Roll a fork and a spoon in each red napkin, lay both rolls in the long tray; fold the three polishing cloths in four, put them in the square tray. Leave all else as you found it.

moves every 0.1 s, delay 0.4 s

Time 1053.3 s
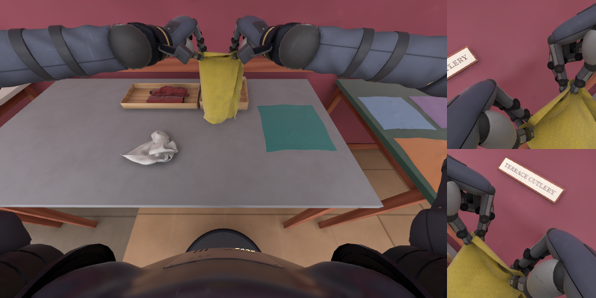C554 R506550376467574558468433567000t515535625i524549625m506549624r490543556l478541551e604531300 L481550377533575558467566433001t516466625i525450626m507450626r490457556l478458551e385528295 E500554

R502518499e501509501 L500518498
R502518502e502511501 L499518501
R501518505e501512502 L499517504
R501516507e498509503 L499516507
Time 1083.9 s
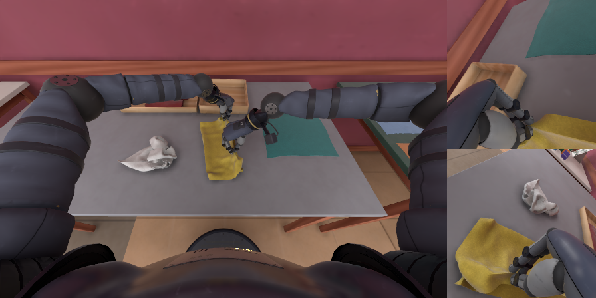C554 R506617334498600500400498500000t515538625i525549625m507552626r490540558l479540553e600545306 L500617380501600500433500426000t516464625i524452625m506452624r490459557l478459551e420550318 E500554

Rr499501499
Rr499501499
R500499500r499502499 L499499500
R497496499500498502500 L495496499501499500500
R493493498500497504500r500501500 L490493498
R489491497500497505500 L486491497500498499500
R488489497500496506500 L484490496500498499500
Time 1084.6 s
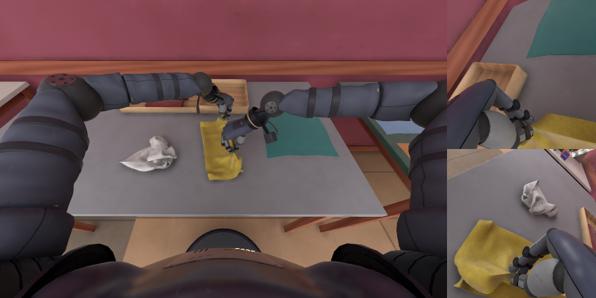C554 R506617334498600500400498500000t515538625i525549625m507552626r490542556l478542551e599544306 L500617380500600500433500426000t516464625i524452625m506452624r489457556l478458551e419549318 E500554

R487488497500496507500 L483490496501498500500
R488489497499496506500 L483490496501498500500
R487490496499497505500 L483490496501498499500
R485491496500498503500 L483490496500498499500e485491492
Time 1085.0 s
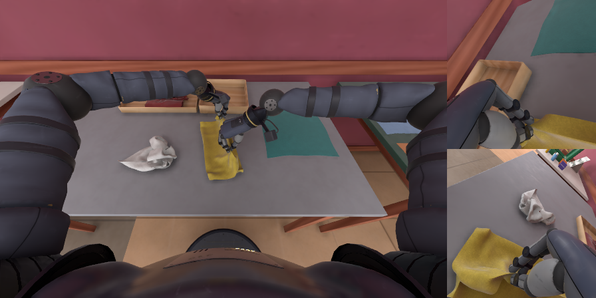C554 R502613333492600499400492496000t515538625i525549625m507552626r490543556l478542551e599546306 L495614379501600501435501424000t516464625i524452625m506452624r489457556l478458551e415548317 E500554

R484492496500499502500 L483491496
R483492496e489493506 L482491496500499500500
R484493496e486490507 L482492496
R483494496 L482493496
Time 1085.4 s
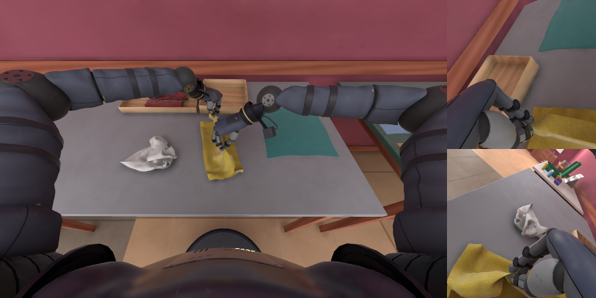C554 R496608332484599498402484491000t515538625i525549625m507552626r490543556l478542551e598549307 L487609377502600502437503422000t516464625i524452625m506452624r489457556l478458551e407545314 E500554

R483495496 L482494496
R483496496 L481495496
R483496497 L481496496
R483497496 L481497496
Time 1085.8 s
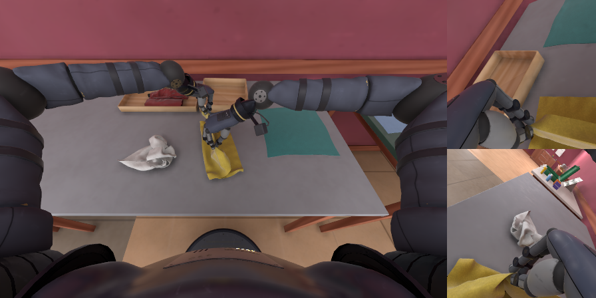C554 R488604330483598498402483490000t515538625i525549625m507552626r490543556l478542551e594545310 L480604376502600503438503421000t516464625i524452625m506452624r489457556l478458551e400541310 E500554

R483498496 L481498496e487497490
R482499496 L480499496
R482499496 L480499496
R484500496 L482500496
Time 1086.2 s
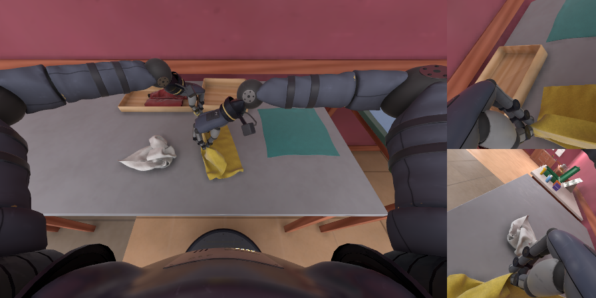C554 R481602329483598498402483491000t515538625i525549625m507552626r490543556l478542551e587543313 L471602374502600502438503421000t516464625i524452625m506452624r489457556l478458551e393541306 E500554

R488499497e488494503 L487500497
R493499498 L492500498
hold
R500500499
